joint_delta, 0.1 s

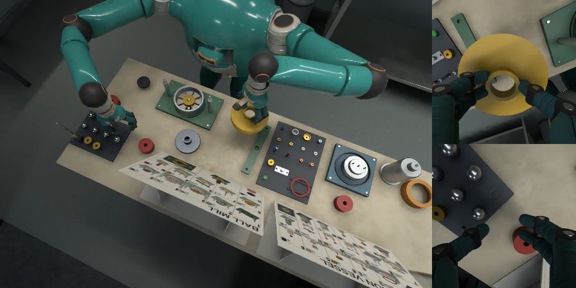R joints 105 60 -65 88 -86 98 94, 559 -185 88, 0 0 -100, -75 66 0, 40, tips 0 -29 146, 12 28 147, -12 28 146. L joints 116 88 -60 129 -62 99 -48, 361 228 184, 0 0 -100, -50 -87 0, 37, tips 0 27 145, 12 -27 146, -12 -27 146. Torso joints 404. Base. Camera 756 271 917, -31 -13 -94, -39 92 0

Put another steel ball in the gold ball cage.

R489497492434483489459501t500500500i500500500m500500500 L501500500499501501500485t500477491i500519494m500519494 B500500500
